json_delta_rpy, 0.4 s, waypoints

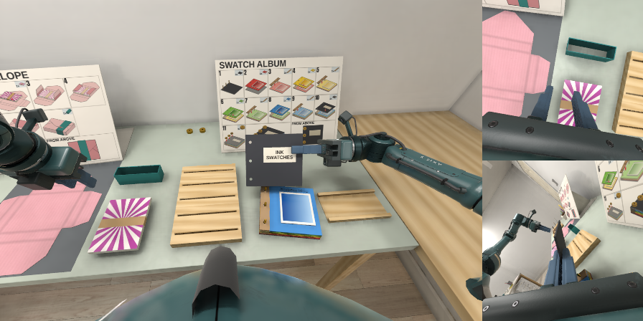R 491 -183 137, 11 99 -5, 78 -12 -61, 2. L 426 330 135, 31 0 -95, -5 -100 -2, 34. Base. Head -5 45. Camera 110 -7 491, 70 -6 -71, -8 -100 0

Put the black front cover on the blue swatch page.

{"right": {"position": {"x": -56.2, "y": -22.3, "z": -28.2}, "rotation": {"roll": -3.9, "pitch": 34.9, "yaw": -8.2}, "grip": 0.00}, "left": {"position": {"x": -0.1, "y": -0.1, "z": -0.1}}, "head": {"pan": 0.1, "tilt": 0.0}}
